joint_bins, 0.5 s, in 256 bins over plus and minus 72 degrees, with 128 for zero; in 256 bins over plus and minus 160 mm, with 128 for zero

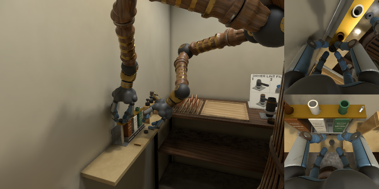R joints 27 79 -127 122 -164 83 72, 622 -42 80, 69 0 -72, -51 -71 -49, 54, tips 0 -37 178, 37 0 179, 0 37 179, -37 0 179. L joints 23 113 -135 106 -94 39 -24, 711 130 160, 24 0 -97, -27 -96 -7, 34, tips 0 27 179, 27 0 179, 0 -26 179, -27 0 179. Torso joints 454. Base. Camera 201 961 552, 40 -88 -27, -91 -41 -4

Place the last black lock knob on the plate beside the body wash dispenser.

125 129 124 121 128 121 132 71 128 128 128 128 128 128 128 128 128 128 128 128 128 128 128 128 128 128 128 44 128 128 128 128 128 128 128 128 128 128 128 128 127 128 128 128
